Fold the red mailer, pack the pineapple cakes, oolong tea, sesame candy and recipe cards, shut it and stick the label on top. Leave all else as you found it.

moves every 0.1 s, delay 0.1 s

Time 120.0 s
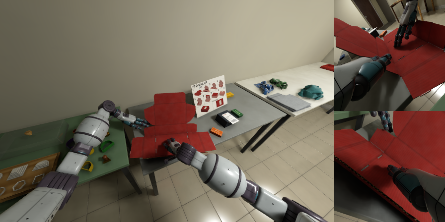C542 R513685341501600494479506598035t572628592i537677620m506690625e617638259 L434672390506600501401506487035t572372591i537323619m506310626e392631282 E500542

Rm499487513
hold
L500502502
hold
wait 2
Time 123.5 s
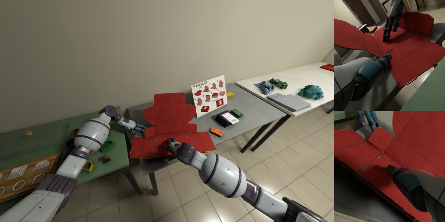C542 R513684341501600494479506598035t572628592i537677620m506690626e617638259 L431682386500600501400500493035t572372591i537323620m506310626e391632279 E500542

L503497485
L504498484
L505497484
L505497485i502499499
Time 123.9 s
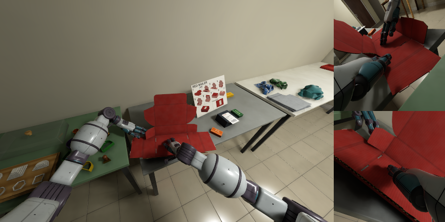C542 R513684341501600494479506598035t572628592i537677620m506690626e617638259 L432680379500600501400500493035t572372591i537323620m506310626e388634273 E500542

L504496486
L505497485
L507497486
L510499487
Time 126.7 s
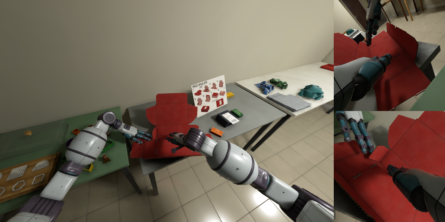C542 R520664343504599488469512594034t572628592i537677620m506687628e623629266 L439675365500600500400500494036t572372591i538322619m506310626e385637262 E500542

R532488511499489502500 L492484494500499502500
R538493513500487502500 L495480493
R542496515501485502500 L497478492499499503500
R545499515501485502500 L498478491499499503500
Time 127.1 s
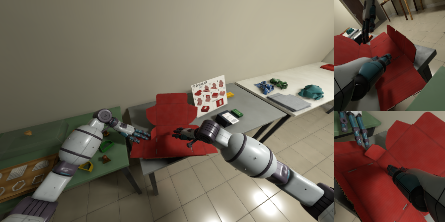C542 R536659348504599489451511586035t572628592i537677620m506689626e639616264 L436666363497600501400497493036t572372591i538322619m506310626e380634261 E500542

R546499516500485503500 L500479492e496498499
R546500516500484503500 L502482493499499502500
R547500518501484503500 L505485494
R547501518501484503500 L507489495499499501500
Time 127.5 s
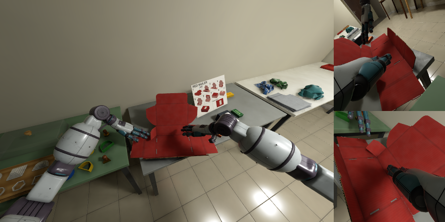C542 R552658354503600491434509575035t572628592i537677620m506689626e648606261 L436659360494600500401494491036t572372591i538322619m506310626e379633261 E500542

R545501518501485502500 L511494495500499501500
R542501519500485502500 L514499496
R538502520500484502500 L517502497
R533505524500484502500 L519506498
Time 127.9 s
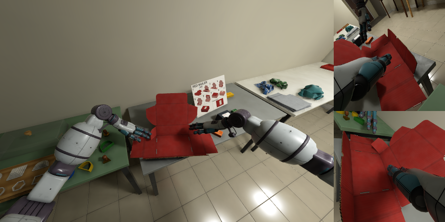C542 R572658362501600493417505555035t572628592i537677620m506689626e654596260 L441657358493600500401493490036t572372591i538322619m506310626e380634261 E500542

R529508528500484501500 L521508499
R524510532500484501500 L521510500
R521510534500484501500 L522510501
R520511535499485500500 L522512501
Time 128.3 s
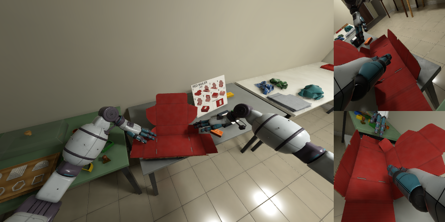C542 R581661373500600494407503537035t572628592i537677620m506689626e650598266 L449660357493600500401493490036t572372591i538322619m506310626e383636262 E500542

R520511535499485500500 L524514501
R519511535500484500500 L525515501
R518510535500484500500 L525516502e519510503
R518510535500484499500 L525516502
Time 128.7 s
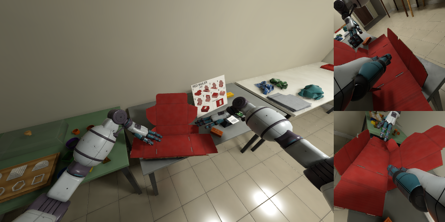C542 R589665387500600493401501516035t572628592i537677620m506689626e639602281 L459666358493600500401493490036t572372591i538322619m506310626e389639264 E500542

R519510534500485499500 L526517501
R517511531500487499500 L524516502
R514511527500489499500 L522515502
R508512521500491498500 L521514502
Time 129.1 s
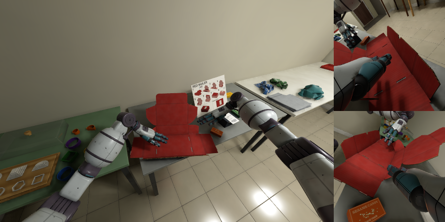C542 R597670400499600493400499495035t572628592i537677620m506689626e625600299 L469672359493600500401493490036t572372591i538322619m506310626e396642265 E500542

R504513517500494498500 L519514501
R500515512500496498500 L515513501
R499516510 L511512500
R497517508 L507510501
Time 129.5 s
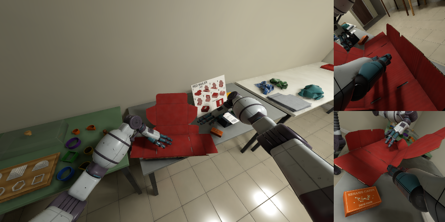C542 R598676407500600493401499487035t572628592i537677620m506689626e609595314 L477678359493600500401493490036t572372591i538322619m506310626e402645266 E500542

R496517507 L504510500
R495517506 L502510500
R495515507 L502510500
R495513505e460482525 L502509500
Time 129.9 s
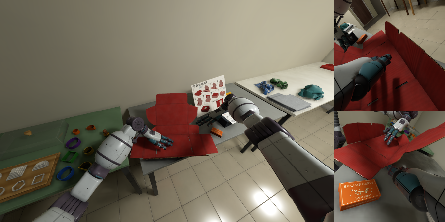C542 R596682410500600493401499487035t572628592i537677620m506689626e601593319 L478682360493600500401493490036t572372591i538322619m506310626e403645266 E500542

R497508503 L502509500
R499503501
L500503499m500501501
Lm500502502
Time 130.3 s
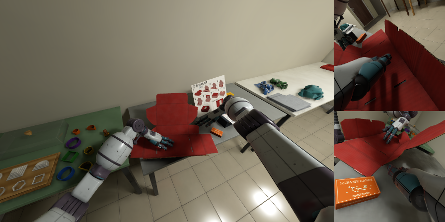C542 R596685411501600493401500487035t572628592i537677620m506689626e591589326 L479685360494600500401494490036t572372591i538322619m506309624e404646265 E500542

hold
Lm501502503
hold
L500502500
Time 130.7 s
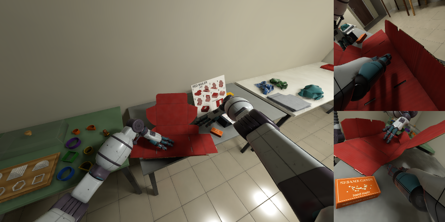C542 R595685411501600493401500487035t572628592i537677620m506689626e590589326 L478685360494600500401495490036t572372591i538322619m506309625e404646265 E500542

L501504500
L501505500m500502502
L500505500
L500505500
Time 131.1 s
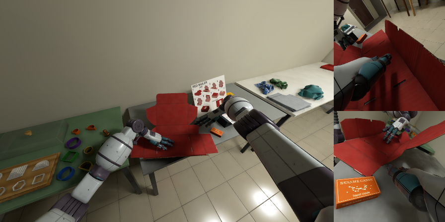C542 R595685411501600493401500487035t572628592i537677620m506689626e590589326 L479685360495600501401495490037t572372591i538322619m506308624e404646265 E500542

Lm500504505
L501504500m500505506
L500505499m500506506
L500506499m499506507
